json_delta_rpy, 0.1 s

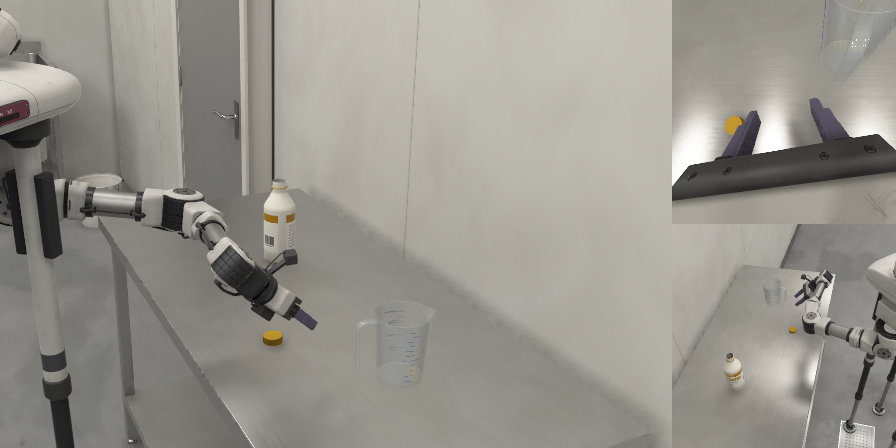R 271 -649 127, 62 -37 -70, -51 -86 0, 66. Camera -1137 -1161 899, 89 28 -35, 31 -95 3

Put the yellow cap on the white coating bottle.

{"arm": {"position": {"x": 2.7, "y": 4.1, "z": -0.7}, "rotation": {"roll": 1.2, "pitch": 2.7, "yaw": 2.8}}}
